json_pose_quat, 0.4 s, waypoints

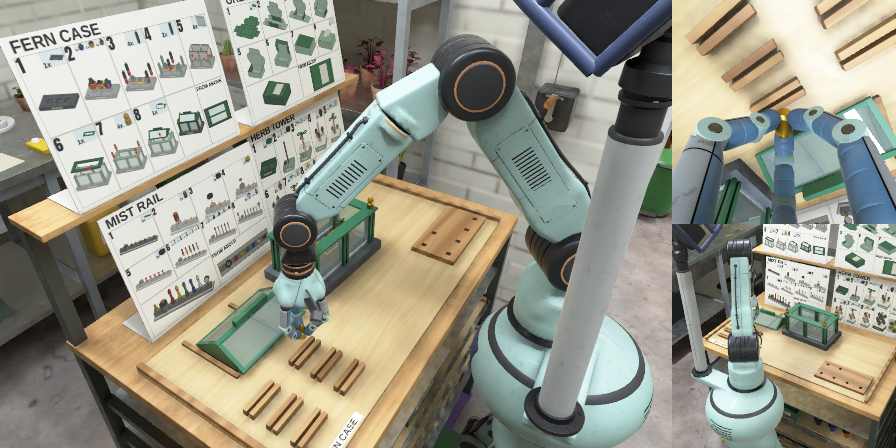R 386 276 107, -1 0 -100, 90 44 0, 8, tips 0 -12 145, 10 6 146, -10 6 146. Base. Camera -25 793 810, 44 -69 -57, -84 -54 0
{"arm": {"position": [0.386, 0.276, 0.107], "rotation": [0.004, -0.530, -0.848, 0.000], "gripper": 0.008, "thumb": [0.000, -0.012, 0.145], "index": [0.010, 0.006, 0.146], "middle": [-0.010, 0.006, 0.146]}, "base": [0.000, 0.000, 0.000]}

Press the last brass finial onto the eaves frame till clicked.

{"arm": {"position": [0.457, 0.212, 0.142], "rotation": [0.001, -0.530, -0.848, 0.002], "gripper": 0.020, "thumb": [0.000, 0.011, 0.131], "index": [-0.019, -0.011, 0.122], "middle": [0.019, -0.010, 0.123]}}
